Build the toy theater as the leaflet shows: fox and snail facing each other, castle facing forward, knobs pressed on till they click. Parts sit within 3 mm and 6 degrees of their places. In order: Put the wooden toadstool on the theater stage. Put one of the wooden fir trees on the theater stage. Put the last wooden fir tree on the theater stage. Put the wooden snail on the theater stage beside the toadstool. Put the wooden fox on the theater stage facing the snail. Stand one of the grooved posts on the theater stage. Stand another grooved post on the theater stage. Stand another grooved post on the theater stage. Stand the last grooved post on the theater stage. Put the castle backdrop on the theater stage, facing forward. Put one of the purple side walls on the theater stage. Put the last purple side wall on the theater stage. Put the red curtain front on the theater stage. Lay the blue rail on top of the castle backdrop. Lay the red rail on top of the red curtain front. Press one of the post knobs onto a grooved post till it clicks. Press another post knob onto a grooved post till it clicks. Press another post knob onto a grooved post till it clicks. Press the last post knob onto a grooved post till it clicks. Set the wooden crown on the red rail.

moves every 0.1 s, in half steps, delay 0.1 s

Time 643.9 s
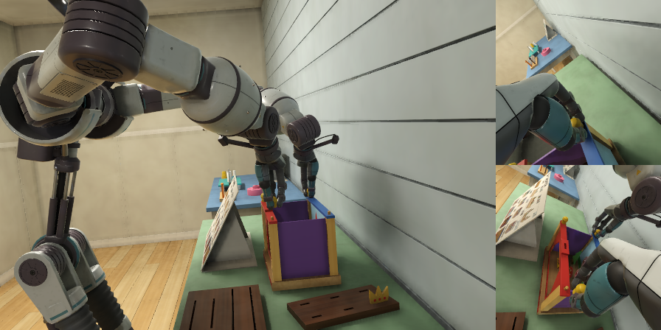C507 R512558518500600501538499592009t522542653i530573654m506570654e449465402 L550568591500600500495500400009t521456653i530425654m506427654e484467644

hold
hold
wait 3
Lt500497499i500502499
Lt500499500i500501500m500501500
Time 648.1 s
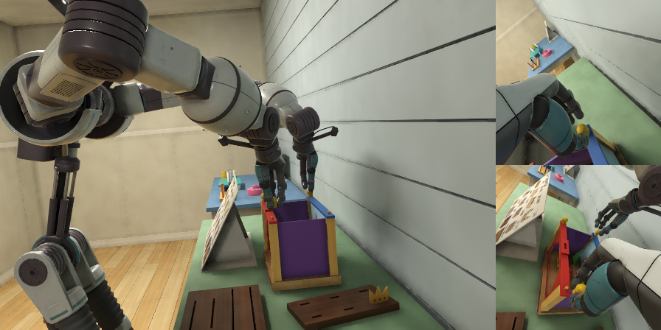C507 R512558518500600501538499592009t522542653i530573654m506570654e449465402 L550561592500600500495500400028t522466653i530418654m506418654e483463645

L502496500
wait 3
Lt500496500i500504500m500504500
hold
Lt500496500i500505500m500504500
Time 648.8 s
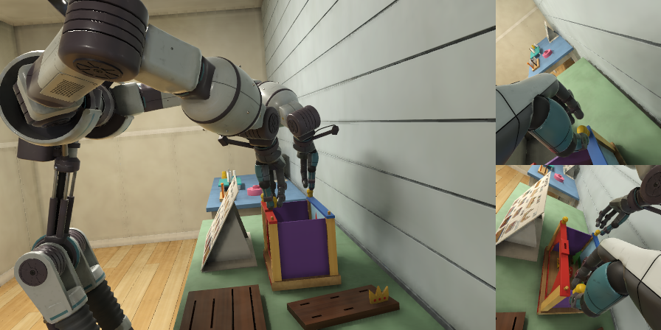C507 R512558518500600501538499592009t522542653i530573654m506570654e449465402 L551560592500600500495500400026t522466653i530419655m506419654e483463645

Lt500496500i500505500m500504500
Lt500496500i500505500m500504500
Lt500496500i500505500m500505500
Lt500496500i500505500m500505500
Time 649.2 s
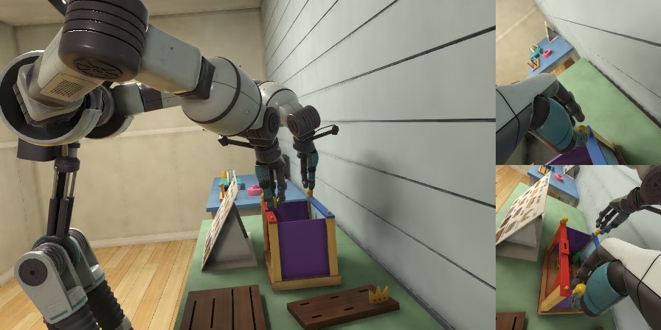C507 R512558518500600501538499592009t522542653i530573654m506570654e449465402 L551560592500600500495500400015t522460653i530425655m506425654e483463645

Lt500496500i500505500m500505500
Lt499496500i500505500m500505500
Lt499496500i500505500m500505500
Lt500496500i500505500m500505500
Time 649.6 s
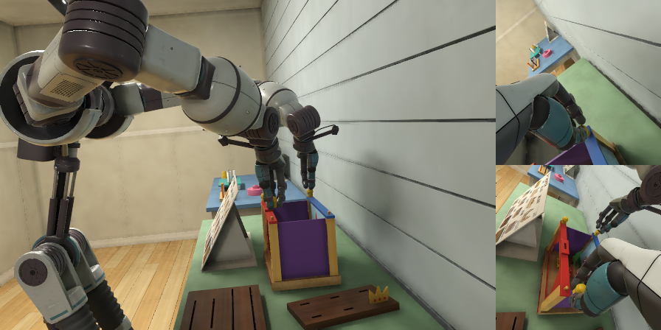C507 R512558518500600501538499592009t522542653i530573654m506570654e449465402 L551560592500600500495500400004t522455653i530431655m506431654e483463645

Lt500496500
Lt500495500
Lt500496498i500504498m500501499
Lt501486495i500510496m500505498
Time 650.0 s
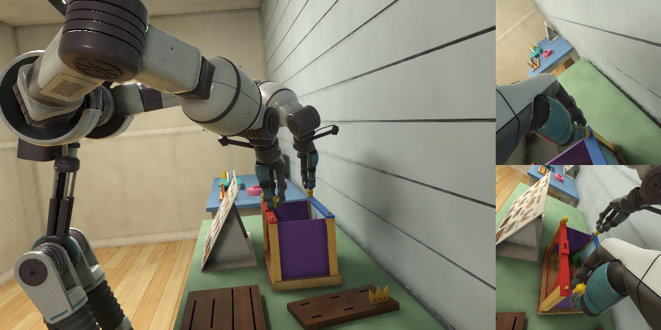C507 R512558518500600501538499592009t522542653i530573654m506570654e449465402 L551560592500600500495500400000t521451653i530435655m506436654e483463645

Lt503477490i499516493m501508496
Lt504472488i499519491m501508496
Lt504474489
hold
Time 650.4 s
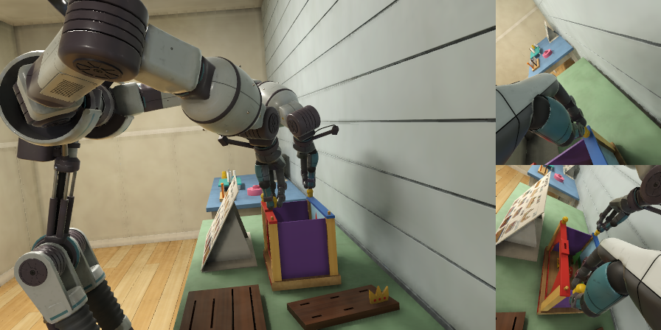C507 R512558518500600501538499592009t522542653i530573654m506570654e449465402 L551560592500600500495500400000t520448652i528436654m506439653e483463645

Li504519492
hold
hold
L500502500
L500506498
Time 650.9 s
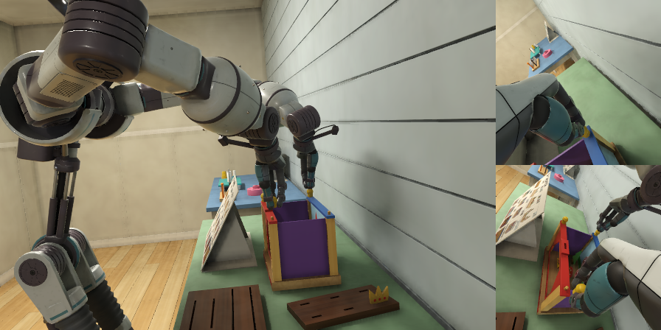C507 R512558518500600501538499592009t522542653i530573654m506570654e449465402 L551560592500600501495501400000t519447652i527436654m506439653e483463645

hold
L500506500
L500506500
L500506500
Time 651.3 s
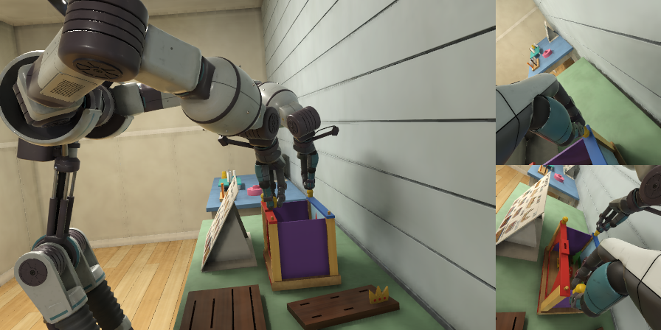C507 R512558518500600501538499592009t522542653i530573654m506570654e449465402 L551561591500600501495501400000t519447652i527436654m506439653e483463645

L500508500
hold
L500510500
hold
L500512500
L500514500
L500516500
L500518500
hold
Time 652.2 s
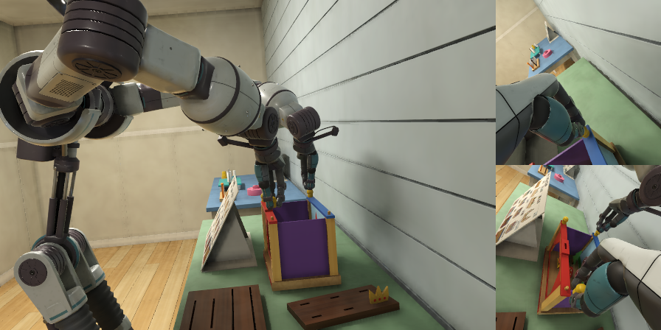C507 R512558518500600501538499592009t522542653i530573654m506570654e449465402 L551561592500600501496501400000t519448652i527436654m506439652e484464645

R504502500 L502502500500500500500
hold
hold
L500502500498500500500
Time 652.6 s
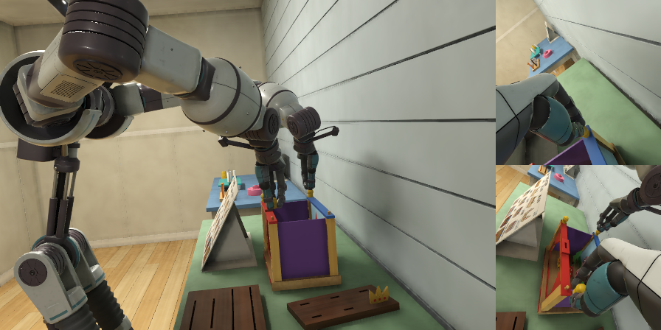C507 R512559518500600501538499592009t522542653i530573654m506570654e449465402 L551561592500600501496501400000t519447652i527436654m506439652e484464645

hold
hold
hold
L500502498t504481492i502515493m500502498
L498500498t503500498i502498499m500490501
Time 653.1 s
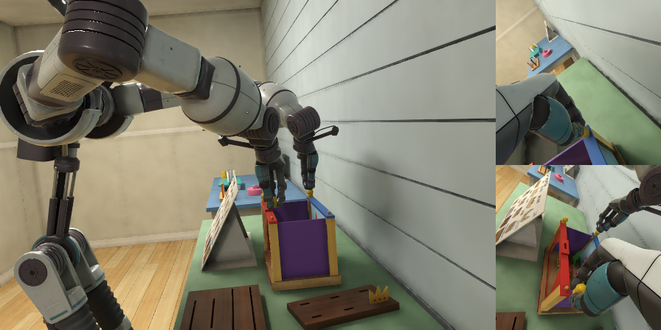C507 R512558518500600501538499592009t522542653i530573654m506570654e449465402 L551561592500600500496500400000t519447652i527436654m506439653e483464645

L498498500t502518501i501483500m499479503
L500496502t501523502i500483501m500482502
Lt500519502i501483501m500485501
hold
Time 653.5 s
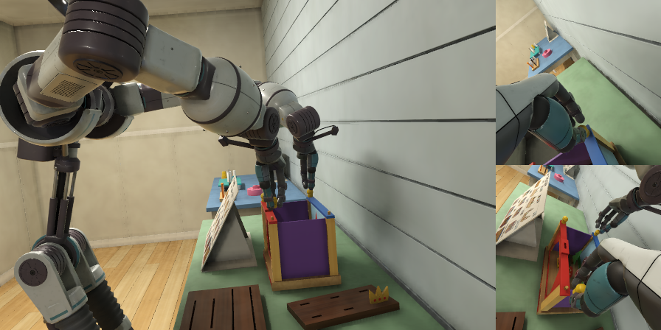C507 R512558518500600501538499592009t522542653i530573654m506570654e449465402 L551561592500600500495500400018t522461653i529423654m506422655e483463645

L500502500
L500504500i500499500
L500508500
L496512500
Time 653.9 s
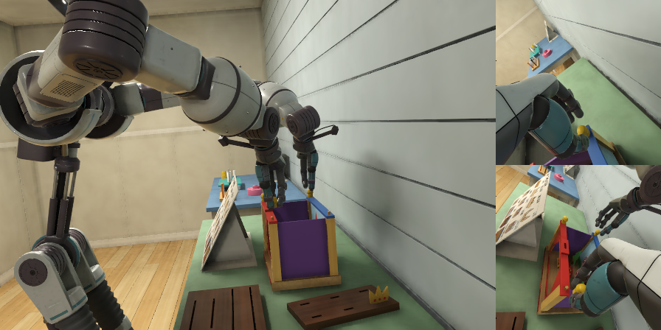C507 R512558518500600501538499592009t522542653i530573654m506570654e449465402 L551561592500600500496500400034t521469653i530415655m506415655e483463645

Rt499505499 L496512500500500502500
L496512500
L500512500
L500514498
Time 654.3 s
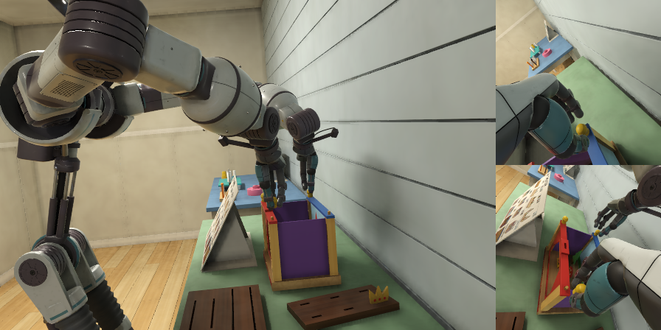C507 R512558518500600501538499592009t521542653i530573654m506570654e449465402 L550563592500600500496500400035t521470653i530415655m506415655e484464645

L500514498
L500514500
L500512500
L500510500
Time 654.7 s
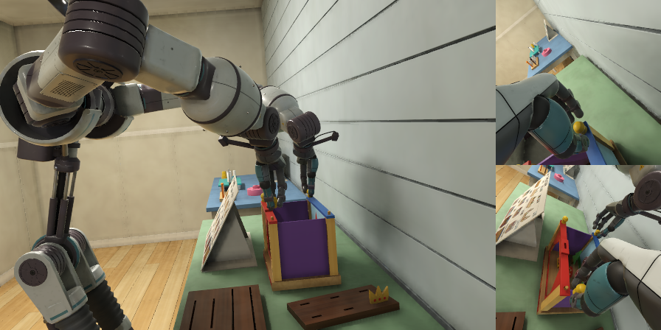C507 R512558518500600501538499592009t521543653i530573654m506570654e449465402 L550566592499600500496500400035t521470653i530415655m506415655e484466645

L500508500
L500508500
hold
hold
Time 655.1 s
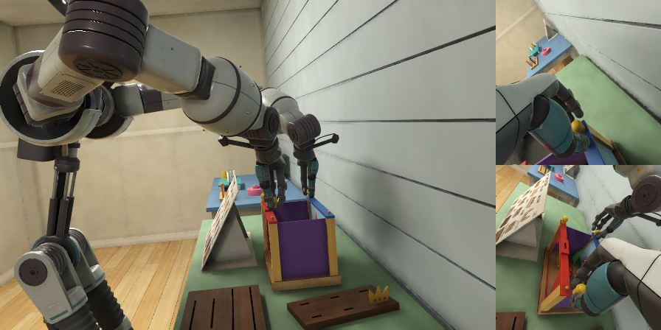C507 R512558518500600501538499592009t521543653i530573654m506570654e449465402 L550567592500600500496500400035t521470653i530415655m506415655e484467644

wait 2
Lt500497500i500504500m500504500
Rt501505498 Lt500495500i500506500m500505500
Lt500495500i500506500m500505500
Lt500496500i500506500m500505500
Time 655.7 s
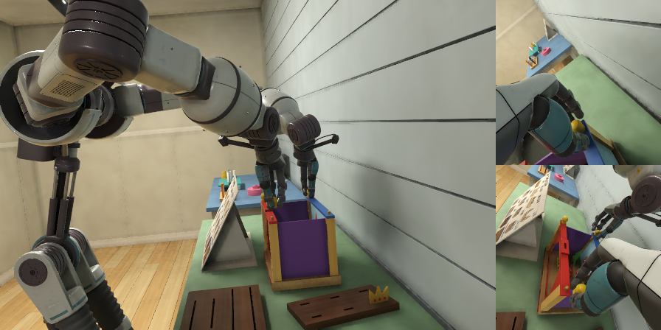C507 R512558518500600501538499592009t521543653i530573654m506570654e449465402 L550568591500600500496500400029t521467653i530418655m506418655e484467644

Lt500496500i500506500m500505500
Lt500496500i500506500m500505500
Lt500496500i500506500m500506500
Lt500496500i500506500m500506500
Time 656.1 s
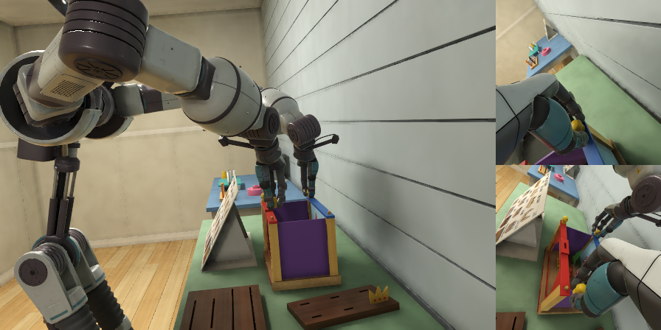C507 R512558518500600501538499592009t521543652i530573654m506570654e449465402 L550568591500600500496500400017t521462653i530425655m506424655e484467644

Lt500501500i500501499m500506500
Lt500501500m500506500
Lt500496499i500505499m500501499
Lt501492498i500507499
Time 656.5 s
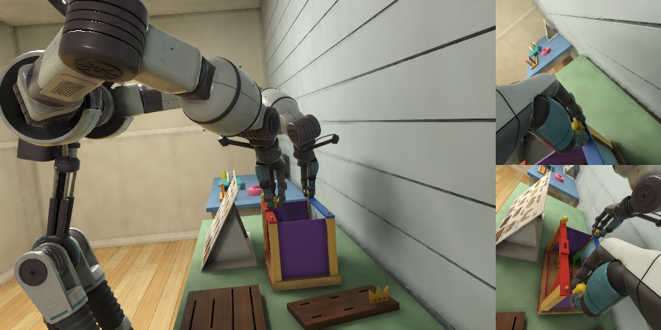C507 R512558518500600501538499592009t521543652i530573654m506570654e449465402 L550568592500600500496500400013t521462653i530428655m506430655e484467644

Lt500493499i500506499
hold
Lm500501499
Lm500502499
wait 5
Lt501494498
L500498500
L500496500i499505498
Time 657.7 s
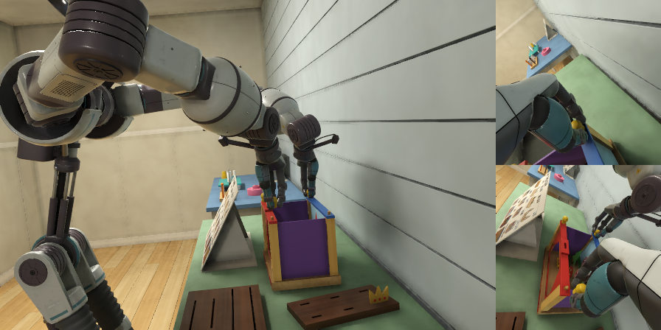C507 R512558518500600501538499592009t521543652i530573654m506570654e449465402 L550568591500600500496500400010t521460653i531429655m506429654e484467644

hold
L502496500
hold
hold
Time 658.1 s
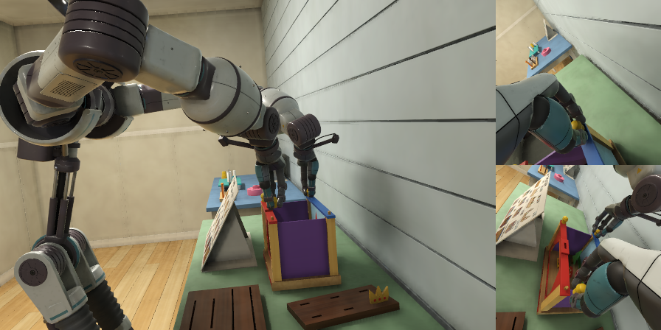C507 R512558518500600501538499592009t521543652i530573654m506570654e449465402 L550567592500600500496500400010t521460653i530429655m506429654e484467644

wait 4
Rt502504499 L498500500
L498502500
L498504498
Rt500503500i500498500m500499500
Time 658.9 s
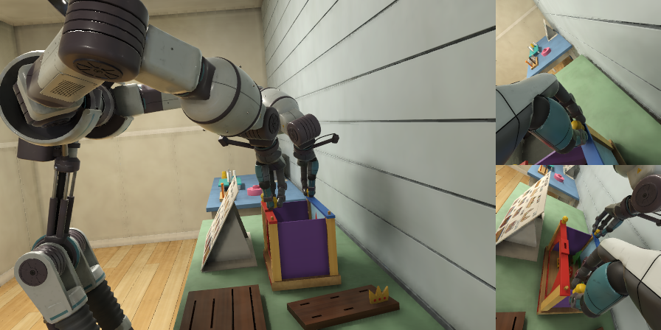C507 R512558518500600501538499592009t523542653i530574654m506570654e449465402 L550567592500600500496500400010t521460653i530430655m506429654e484467644

hold
L500500500
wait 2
Lt501497499i500503499m500501499
Lt499500500i500501500m500501500
Lt500501500i500499500m500499500
hold
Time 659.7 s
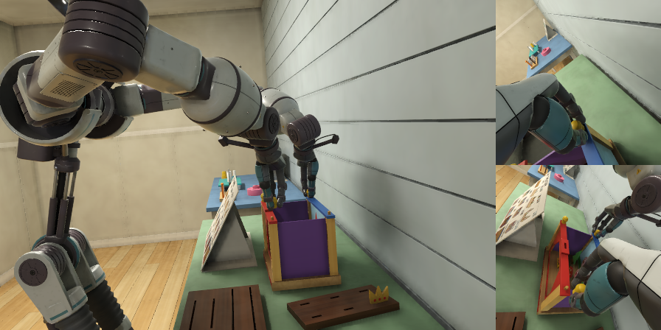C507 R512558518500600501538499592010t522542653i530574655m505570655e449465402 L550568591500600500496500400012t521461653i530429655m506429655e484467644

Lt500501500i500498500m500498500
Lt500501500
Lt500505500i500494500m500494500
Lt500508500i500488499m500490500
Lt501510500i500487499m500488500
Lm500491500
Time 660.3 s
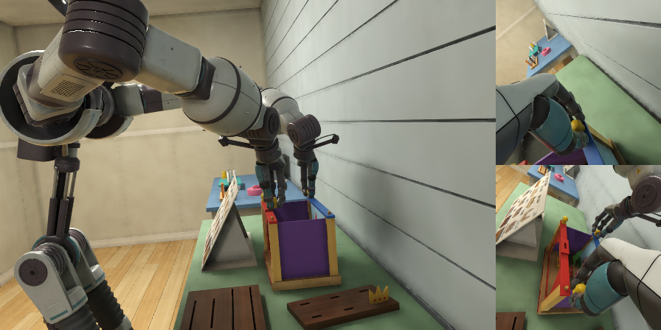C507 R512558518500600501538499592010t522542653i530574655m505570655e449465402 L550568591500600500496500400023t521466653i530422655m506422654e484467644

Lt500503500i500496500
hold
Lt500499500
hold
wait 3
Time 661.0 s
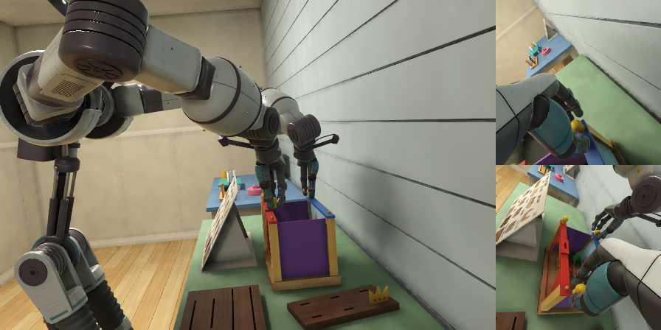C507 R512558518500600501538499592010t522542653i530574655m505570655e449465402 L550568591500600500496500400038t521471653i530413654m506413655e484467644

hold
hold
Rt499503499
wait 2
R498502506 L500490500
R496504514 L500478500
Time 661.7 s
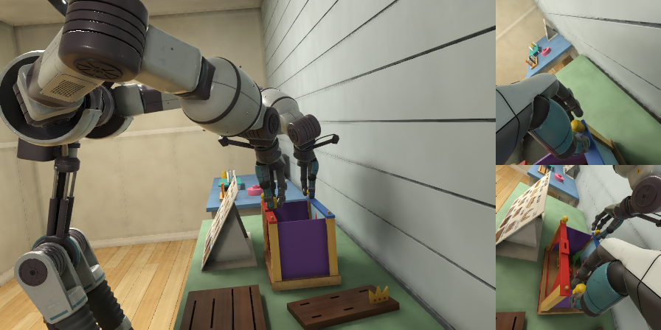C507 R512558518500600501538499592010t522542653i530574655m505570655e449465402 L550568591500600500496500400038t521471653i530413654m506413655e484467644

R496506520 L500464500
R497508522i500497499 L500456502
R496514520498502498500 L492452504498508498500
R494516516t500504499 L484456508498518498500
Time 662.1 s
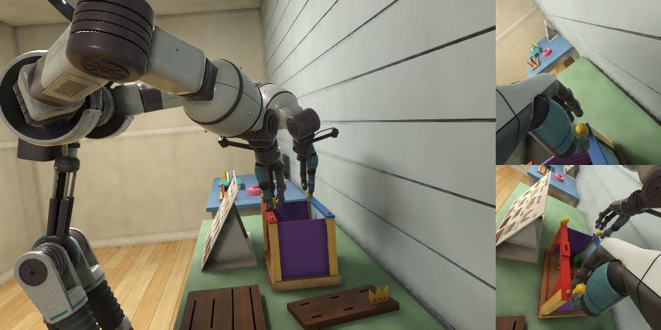C507 R512560521500600501538499592010t521542653i530574655m505570655e451465404 L550561591500600500496500400038t521471653i530413654m506413655e483464645

R496516510 L478464517500526496500
R498514506 L476474521500532496500
R500514504 L475478523498536496500
R500510504 L472480521498536496500
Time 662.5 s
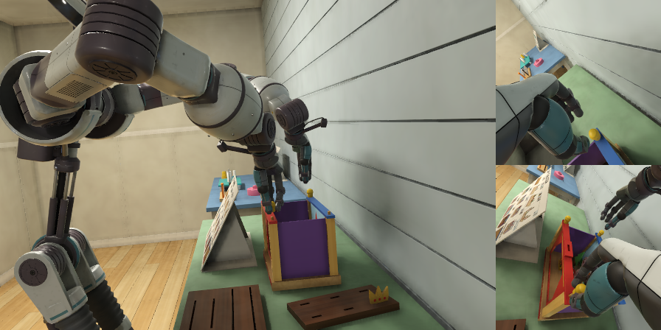C507 R511563524501600500539500592009t521542653i530573654m505570655e453466406 L547554594502600500479500402038t521471653i530413654m506413655e479457654

L472478521498536496500
L472480519496536496500e459474557
L472482517496536498500
L472486513494536498500
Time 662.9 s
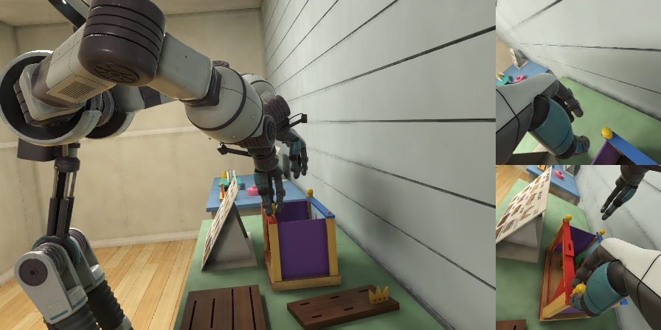C507 R511564524501600500539500592009t521542653i530573654m505570655e454466406 L541550598505600497455500411038t521471653i530413654m506413655e471452666

L474488511494536498500
L474492513494536498500
L474492513494536498500
L474492511492536498500
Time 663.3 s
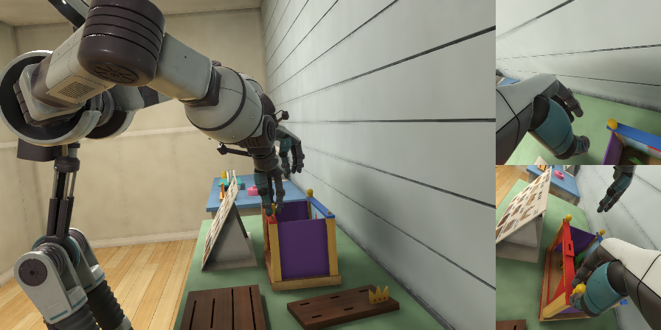C507 R511564524501600500539500592009t521542653i530573654m505570655e454466406 L536547600505600493434498425038t521471653i530413654m506413655e463450677

L474492511492536498500
L474492513492536498500e443504555
L476492513492536496500
R500500500 L478492511492536496500
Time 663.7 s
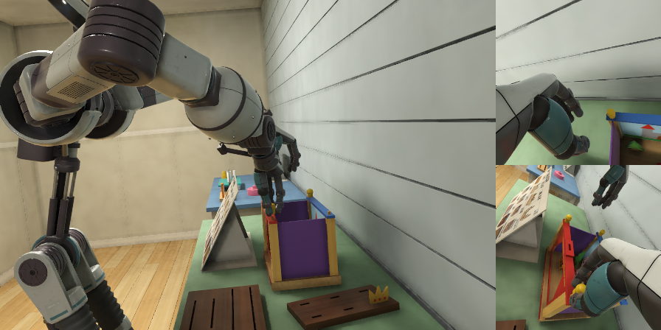C507 R511564524501600500539500592009t521542653i530573654m505570655e454466406 L531546602503599487417496444038t521471653i530413654m506413655e452451688

L476496511492536498500
L476494513492536498500
L474492513492536498500
L474492513492536498500e441508541
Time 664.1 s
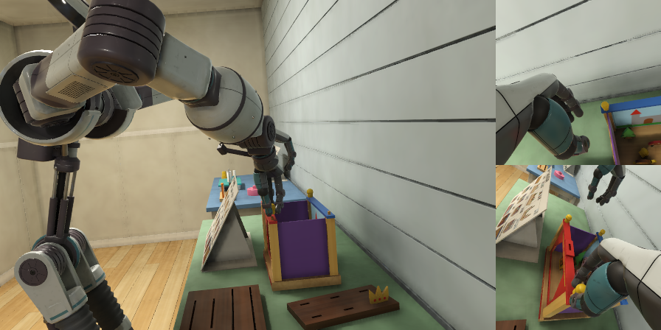C507 R511564524501600500539500592009t521542653i530573654m505570655e454466406 L526544604501598482405496468038t521471653i530413654m506413655e441453698

Re502494502 L476490511492536498500
L476492511492536498500
L478490511494534498500e447524533
L476494511494534500500e451536531
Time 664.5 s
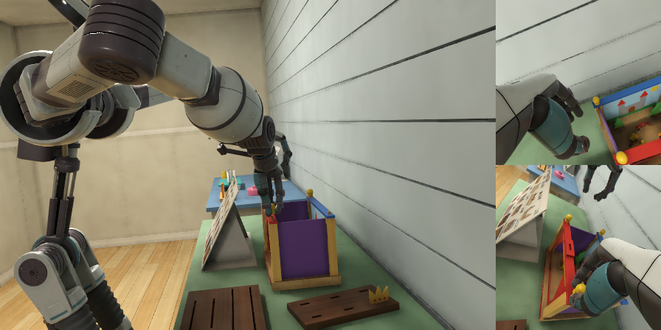C507 R511564524501600500539500592009t521542653i530573654m505570655e454466406 L521542606498598478400496493038t521471653i530413654m506413655e430455706

Rt501504499 L480492510492532500500
L482492510492532498500
L482494508494528498500
L482494506494526498500
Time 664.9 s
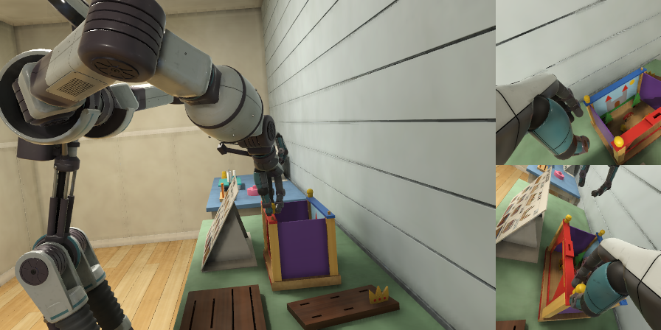C507 R511564524501600500539500592009t522542653i530573654m505570655e454465407 L516541608494597475401498516038t521471653i530413654m506413655e421460711

L484494506496522500500
L486496508496520500500
L488496506496518500500
L490498504496514500500
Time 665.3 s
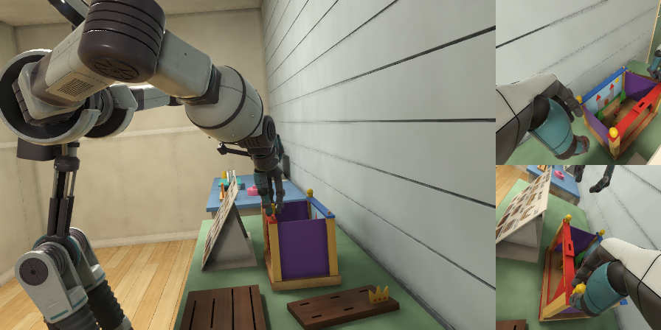C507 R511564524501600500539500592009t522542653i530573654m505570655e454465407 L513539609491596474405499532038t521471653i530413654m506413655e416461713

L492498502498512500500
L494498502498510500500
hold
hold
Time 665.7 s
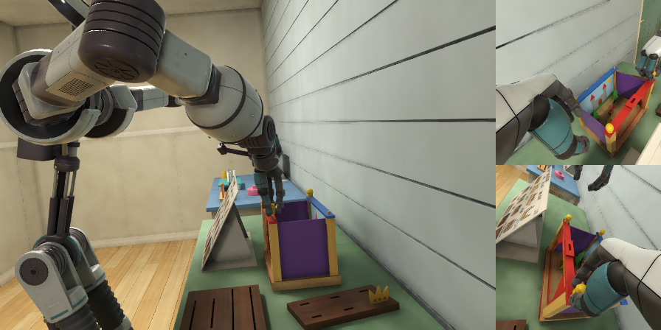C507 R511564524501600500539500592009t522542653i530573654m505570655e454465407 L511539610488596473409500541038t521471653i530413654m506413655e414462714

hold
R500502500
R500502498
R500504498
R500506498
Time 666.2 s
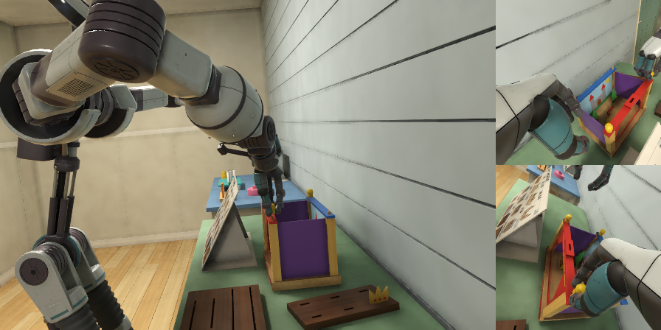C507 R511564524501600500539500592009t522542653i530573654m505570655e454465407 L511539610488596473409500541038t521471653i530413654m506413655e414463714

R500508500
R500508500
R500506500
hold
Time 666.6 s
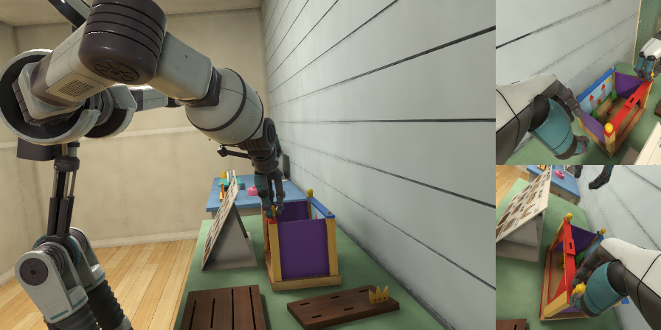C507 R511566524501600500539500592009t522542653i530573654m505570655e454466407 L510539610488596473409500541038t521471653i530413654m506413655e414463714

R500502500
R500502500
R500504500
R502504502
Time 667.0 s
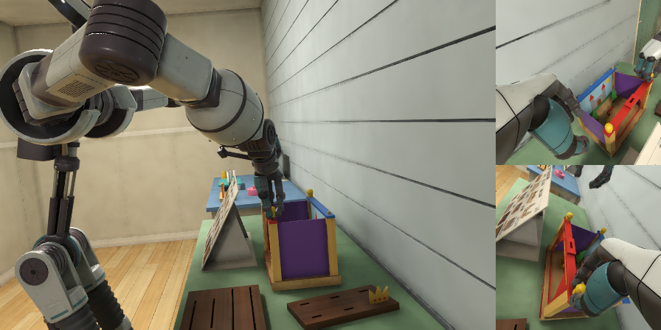C507 R511566524501600500539500592009t522542653i530573654m505570655e454466407 L510539610488596473409500541038t521471653i530413654m506413655e414463714

hold
R500502500
hold
R500504500
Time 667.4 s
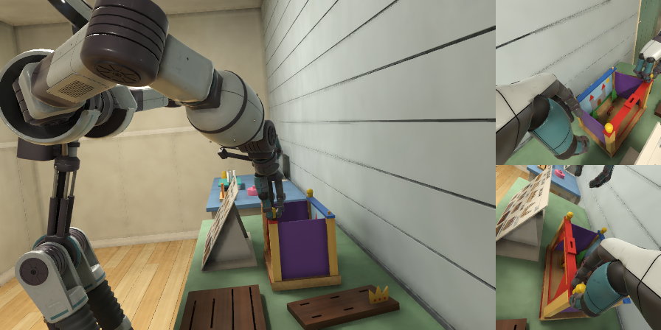C507 R511567524501600500539500592009t522542653i530573654m505570655e455466407 L511539610488596473409500541038t521471653i530413654m506413655e414463714

R500504500
hold
R500502500
R500502500
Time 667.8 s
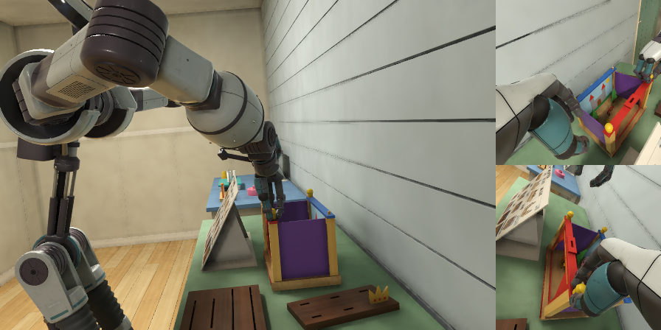C507 R511568524501600500539500592009t522542653i530573654m505570655e455467407 L511539610488596473409500541038t521471653i530413654m506413655e414463714

R500504500
R500504500
R500500500
hold
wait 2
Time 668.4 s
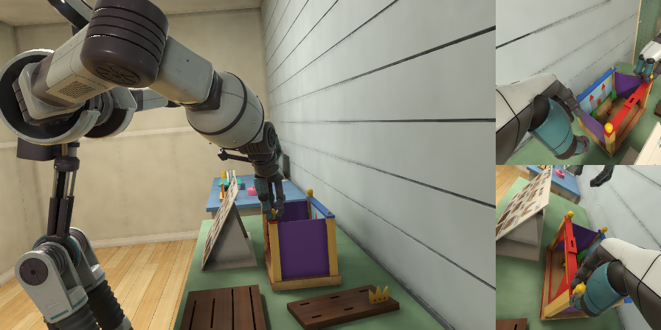C507 R511568524501600500539500592009t522542653i530573654m505570655e455467407 L510539610488596473409500541038t521471653i530413654m506413655e414463714

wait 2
Rt501504499
Rt501502500i500499500
Rt500499500i500501500m500501500
hold
Rt500499500i500501500
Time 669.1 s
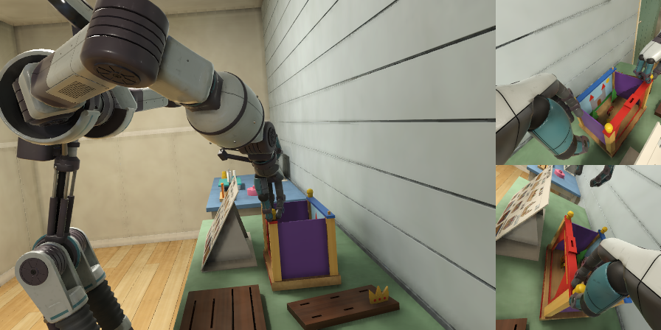C507 R511568524501600500539500592010t522541653i530573655m505570655e455467407 L510539610488596473409500541038t521471653i530413654m506413655e414463714

Rt500499500i500501500m500501500
Rt500498500i500502500m500502500
Rt500495500i500506500m500506500
Rt500493500i500509500m500511500
